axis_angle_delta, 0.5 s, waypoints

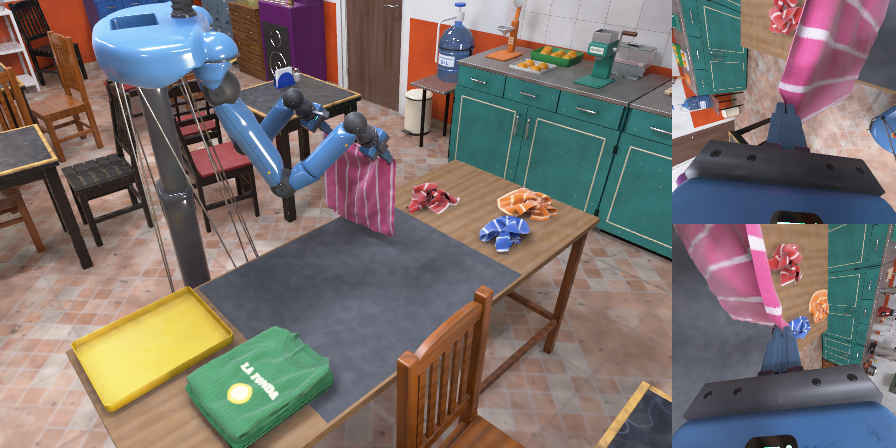R 586 -327 1194, 62 24 -74, 70 25 67, 2. L 480 -32 1195, 64 22 -74, -70 -25 -67, 2. Base. Camera -120 -1742 1981, 28 78 -56, 93 -36 -3

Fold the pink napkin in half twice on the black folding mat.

right position: 0.1 -1.5 -3.4; rotation: -0.57 -0.26 -0.78 1.2; gripper: 0.3
left position: 0.3 -0.4 -2.2; rotation: 0.71 0.39 -0.58 0.8; gripper: 0.0
base: 0.0 0.0 0.0
